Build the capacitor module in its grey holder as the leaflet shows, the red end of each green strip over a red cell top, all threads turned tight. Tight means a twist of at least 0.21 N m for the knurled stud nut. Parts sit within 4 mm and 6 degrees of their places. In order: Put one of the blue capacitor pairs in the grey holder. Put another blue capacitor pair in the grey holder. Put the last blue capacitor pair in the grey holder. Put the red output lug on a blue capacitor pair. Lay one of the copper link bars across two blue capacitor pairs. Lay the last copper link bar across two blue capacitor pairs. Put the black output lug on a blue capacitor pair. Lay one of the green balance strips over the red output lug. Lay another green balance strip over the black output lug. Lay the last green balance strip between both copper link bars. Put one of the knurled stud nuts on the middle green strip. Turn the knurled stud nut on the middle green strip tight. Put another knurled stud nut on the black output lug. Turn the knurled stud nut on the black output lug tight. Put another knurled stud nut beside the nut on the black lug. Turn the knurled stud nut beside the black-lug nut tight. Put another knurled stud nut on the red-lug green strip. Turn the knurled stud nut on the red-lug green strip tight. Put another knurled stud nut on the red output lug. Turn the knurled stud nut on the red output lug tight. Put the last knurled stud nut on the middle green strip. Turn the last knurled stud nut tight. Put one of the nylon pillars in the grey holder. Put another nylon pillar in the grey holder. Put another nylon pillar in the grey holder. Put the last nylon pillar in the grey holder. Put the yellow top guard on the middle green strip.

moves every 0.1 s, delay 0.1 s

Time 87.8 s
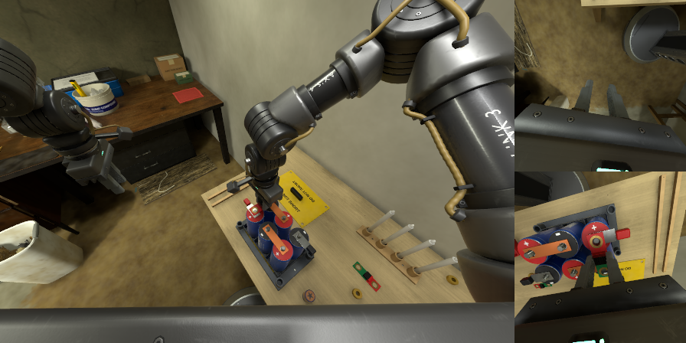C549 R504623320500600500439500579022e551513324 L406597318500600500538500407027e362514279

hold
hold
hold
hold
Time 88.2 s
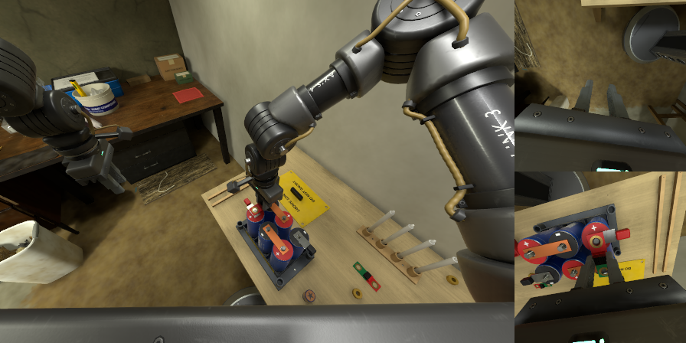C549 R504623320500600500439500580022e552513324 L406597318500600500538500407027e362514279

R501501499
R501503499
R501505500
R500506500
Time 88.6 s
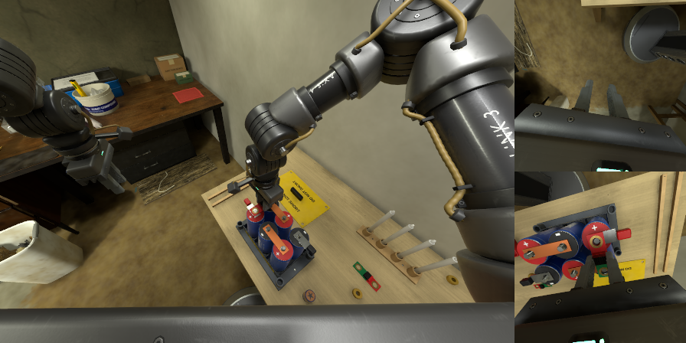C549 R504624320500600500439500580022e552514324 L406597318500600500538500407027e362514279

R500506500
R500506500
R500506500
R500506500
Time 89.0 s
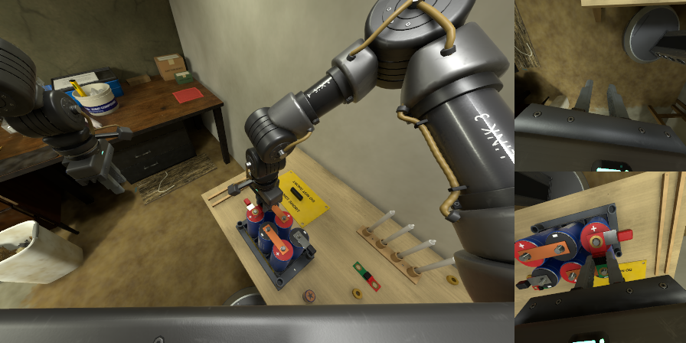C549 R504627320500600500439500580022e551516325 L406597318500600500538500407027e362514279

R501505500
R501503500
hold
R500500500
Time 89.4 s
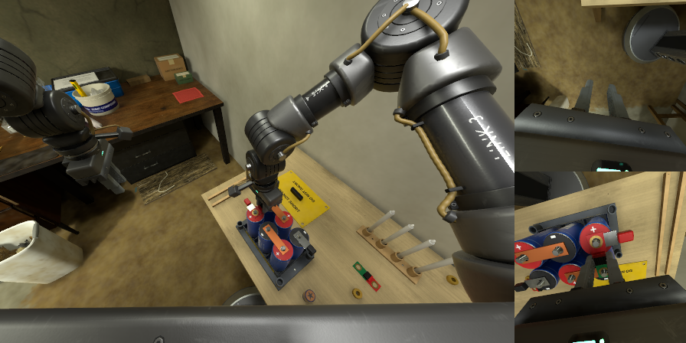C549 R504628320500600500439500580022e551517326 L406597318500600500538500407027e362514279

hold
hold
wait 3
R501500499500500500510
hold
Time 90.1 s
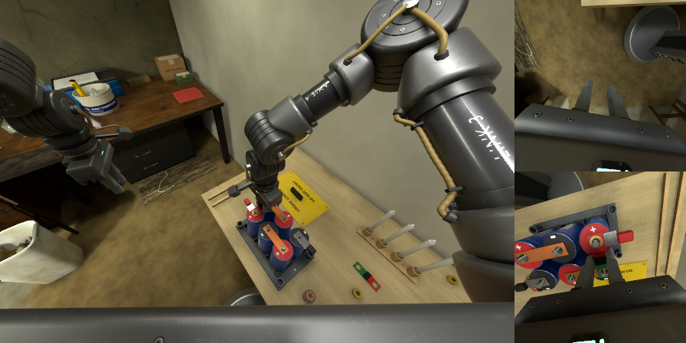C549 R504628320500600500439500580022e551517325 L406597318500600500538500407027e362514279

hold
hold
R501496500500502500500
R502487499500507500500
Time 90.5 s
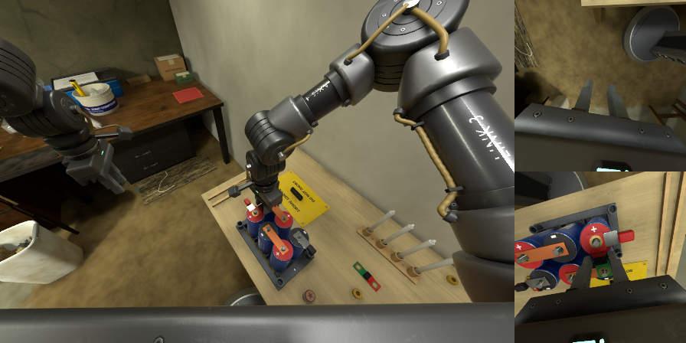C549 R504628320500600500440500580032e551517325 L406597318500600500538500407027e362514279

R505479499500517500500
R510478497500532500500
R514481496500545500500
R516485495500552500500e519491497
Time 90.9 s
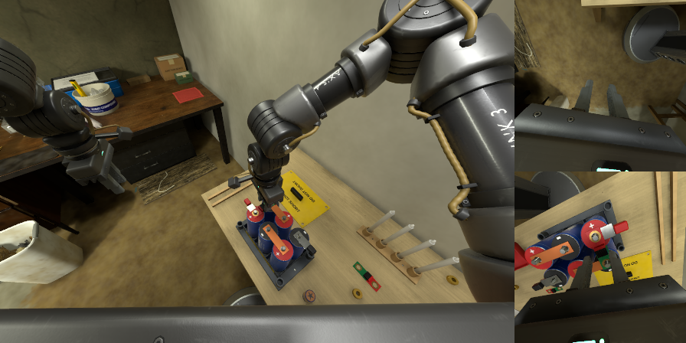C549 R507620319500600500467500594032e557512324 L406597318500600500538500407027e362514279

R516486495500553500500e518490496
R515485495500554500500e518490496
R515485495500553500500e518492496
R516486495500553500500e518492496
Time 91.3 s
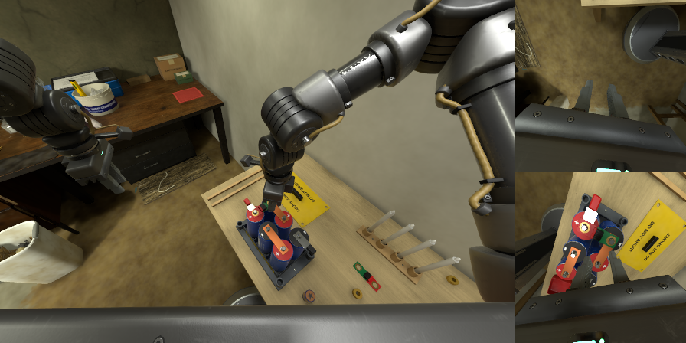C549 R513614318500600501539500592032e565508323 L406597318500600500538500407027e362514279

R516486495499553500500e519491495
R516486495499553500500e518491494
R516486495499553499500e518491493
R516485496500554499500e518490492
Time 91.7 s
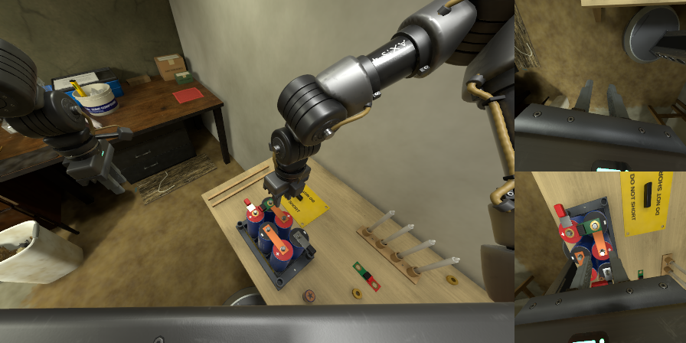C549 R519609316500600500591500542032e572505320 L406597318500600500538500407027e362514279

R515485495500554500500e518490491
R515486495500553500500e518490491
R516486495500553500500e518490490
R516486495500552500500e517490490
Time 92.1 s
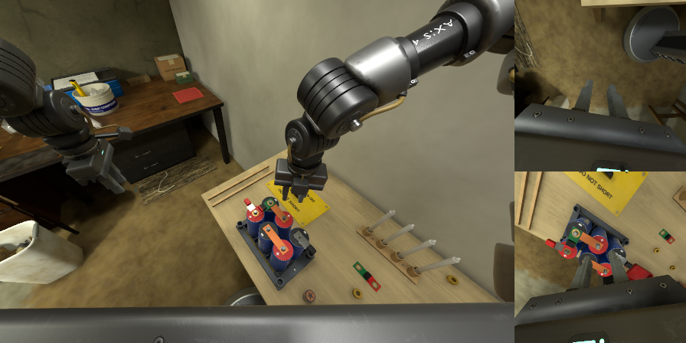C549 R526603314500600500595500470032e580500317 L406597318500600500538500407027e362514279

R515487496500549500500e517490489
R511490496499539500500
R508493497499528500500
R504496499500515500500
